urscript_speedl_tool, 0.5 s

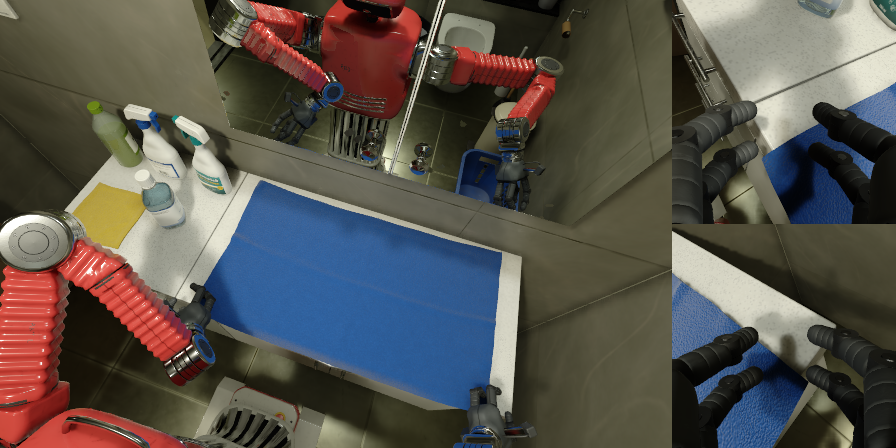R 412 881 23, 55 72 42, 35 26 -90, 37, tips 18 -27 146, 18 26 147, -18 26 146, -18 -26 146. L -335 878 263, -35 62 70, 78 -22 59, 42, tips 19 29 147, 18 -29 147, -18 -29 147, -18 29 147. Camera 922, 4 87 49, 100 -5 0

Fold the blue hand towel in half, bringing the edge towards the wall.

speedl(in_tool([-0.018, 0.018, 0.011, 0.05, 0.01, 0.05]), a=5) # right
rq_move(145) # right
set_thumb([0.000, -0.017, 0.000]) # right
set_index([0.000, 0.015, 0.000]) # right
set_middle([0.000, 0.016, 0.000]) # right
set_ring([0.000, -0.015, 0.000]) # right
speedl(in_tool([-0.019, -0.021, 0.007, -0.01, 0.04, -0.07]), a=5) # left
rq_move(145) # left
set_thumb([0.000, 0.011, 0.000]) # left
set_index([0.000, -0.012, 0.000]) # left
set_middle([0.000, -0.010, 0.000]) # left
set_ring([0.000, 0.010, 0.000]) # left
